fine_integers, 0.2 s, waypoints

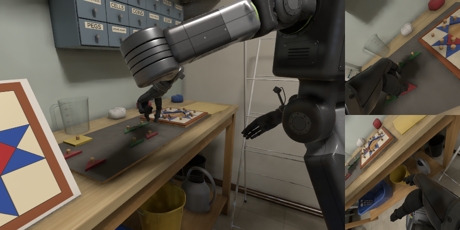R 254 -8 -9, -21 87 -45, 91 0 -42, 96, tips 15 -12 123, 21 106 124, 4 106 125, -13 107 122, -28 104 102. L 371 422 76, 1 0 -100, -83 -56 0, 11, tips 15 -28 125, 15 -65 125, 7 -44 74, -10 -40 66, -21 -39 60. Base. Camera -390 665 305, 88 -39 -26, -41 -91 -1
25427,-799,-864,-16465,-12640,-5264,9600,1494,-1197,12309,2112,10565,12424,394,10619,12530,-1255,10669,12163,-2816,10436,10223,37112,42192,7627,-27770,14669,-104,1116,1481,-2824,12459,1532,-6521,12520,672,-4359,7387,-1012,-3999,6614,-2132,-3904,5957,0,0,0

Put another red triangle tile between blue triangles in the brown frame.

25453,-804,-875,-16471,-12631,-5259,9600,1493,-1193,12310,2112,10562,12425,393,10616,12531,-1256,10666,12164,-2816,10434,10224,35313,43780,6701,-27800,14648,-47,1135,1499,-2879,12466,1523,-6537,12508,667,-4328,7362,-1020,-4007,6559,-2100,-3896,5951,5,-14,3
